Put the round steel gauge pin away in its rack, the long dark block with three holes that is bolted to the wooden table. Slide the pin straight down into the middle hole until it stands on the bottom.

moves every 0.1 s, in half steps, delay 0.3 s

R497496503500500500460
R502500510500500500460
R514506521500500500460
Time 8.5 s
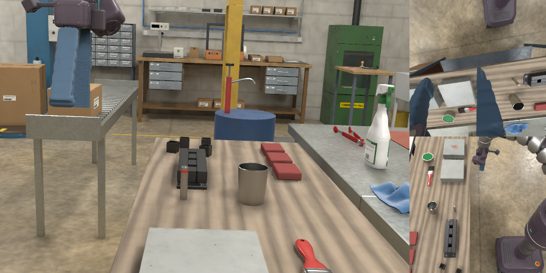C513 R443541473500600499497501600116e400433505

R527514540500500500460
R540522555500500500463
R550528569
R556532574
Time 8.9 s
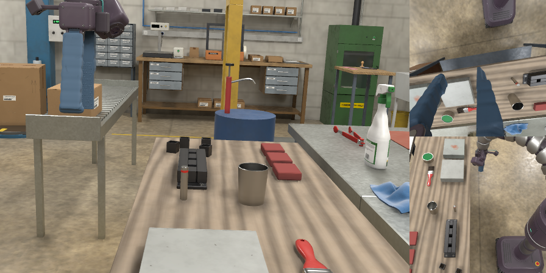C513 R445542476500600500498500600075e402434506

R558534575
R560536576
R561536577
R561532577
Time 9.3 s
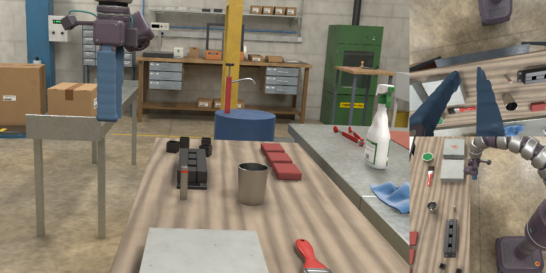C513 R455548489499600500498500600049e411438514

R561532577
R560536576
R560538576
R561536574
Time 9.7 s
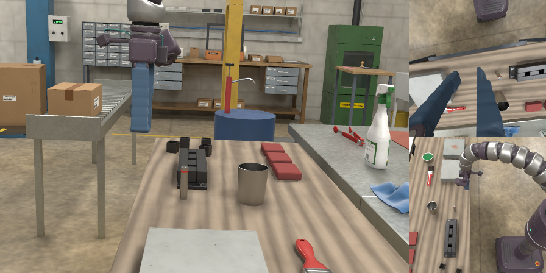C513 R471558508499600500497500600049e423446525

R555540569
R548544559
R533542542
R517534524
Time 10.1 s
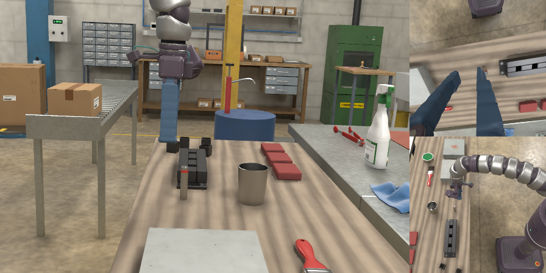C513 R484567525498600500497500600049e434457536

R505520509
hold
hold
hold
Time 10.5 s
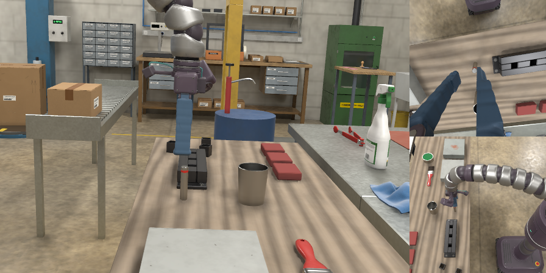C513 R490576533499600500497500600049e440467543

hold
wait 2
R499494502
hold
R496496502
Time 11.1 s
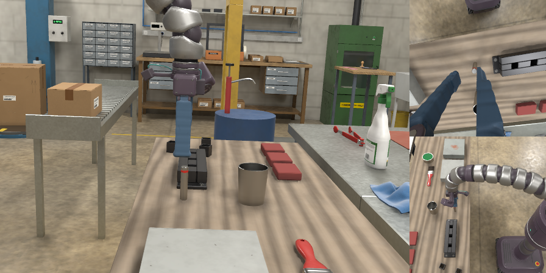C513 R490576533500600500497500600049e439467542

hold
hold
R503512503
R506530505500502500500
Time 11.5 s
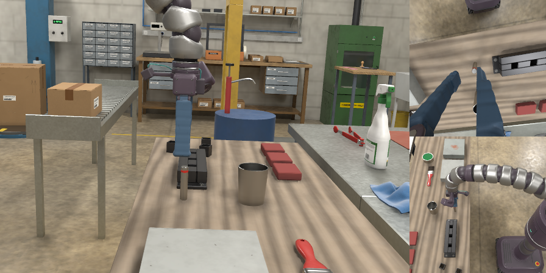C513 R490576533500600500497500600049e439467543

R505542504
R502544501498500499500
R498540499
R497538497
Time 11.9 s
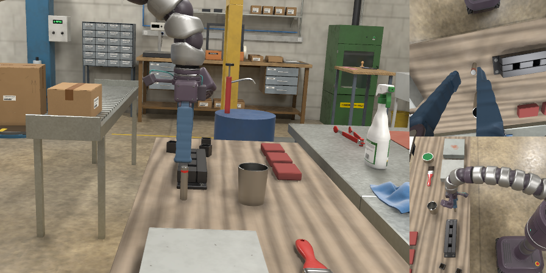C513 R491581533499600500498500600049e441471543

R497532497
R496526499
R497512500
hold
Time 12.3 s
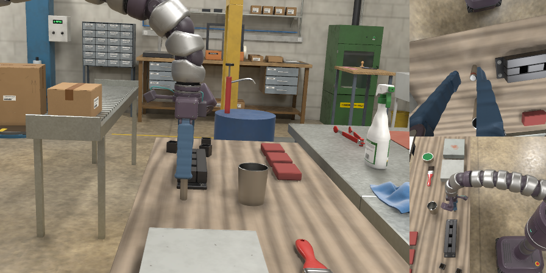C513 R491590533499600500498500600049e442479542

hold
hold
hold
R497496500500500500460
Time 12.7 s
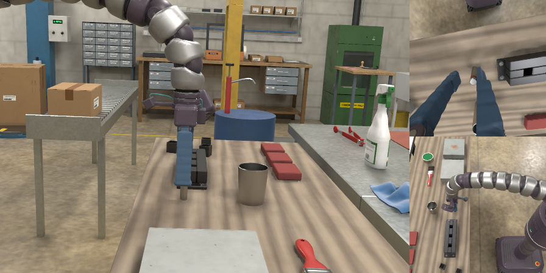C513 R491594532500600500498500600049e443482542

R497496500500500500460
R499496502500500500460
R499496502500500500463
hold
hold
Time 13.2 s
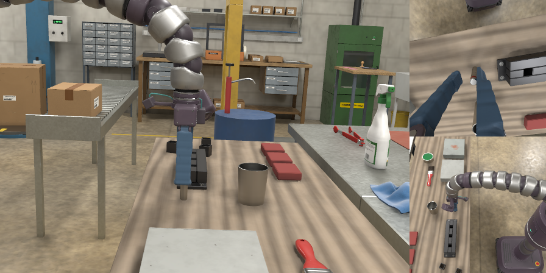C513 R491594532500600500498500600037e442481542

R499488502
R499472502
R497450503
R497428507
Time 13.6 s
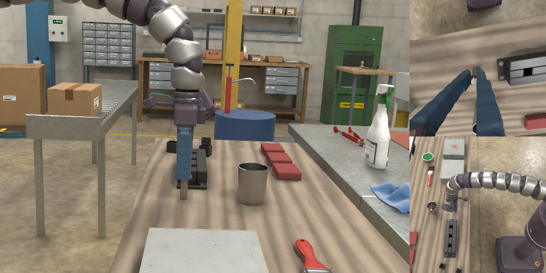C513 R491594532500600500498500600017e442482542

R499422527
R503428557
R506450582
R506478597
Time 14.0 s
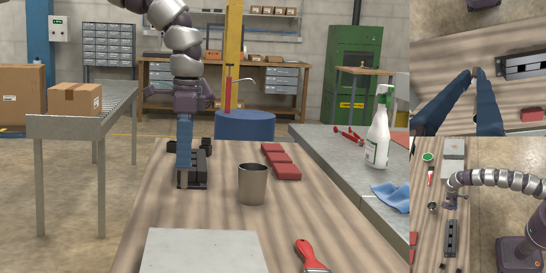C513 R491584533501600500498500600016e441473543

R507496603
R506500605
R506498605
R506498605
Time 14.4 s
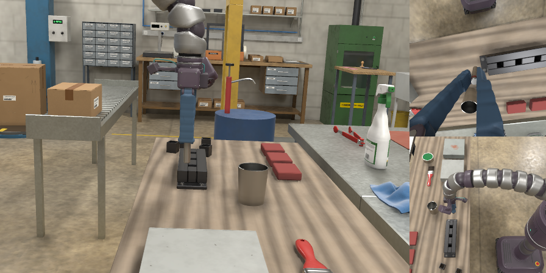C513 R492574549500600499498501600016e441466554

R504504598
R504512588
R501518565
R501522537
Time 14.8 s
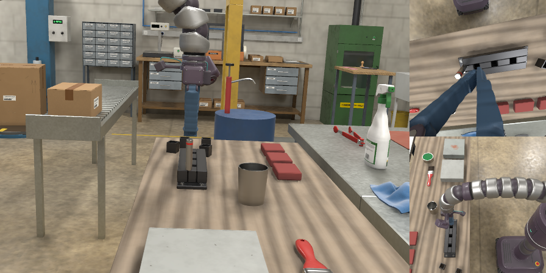C513 R494574572500600499498501600000e442467569

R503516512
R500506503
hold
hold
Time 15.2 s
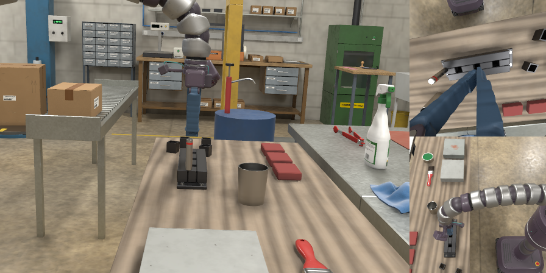C513 R494579587499600499498501600000e443472578

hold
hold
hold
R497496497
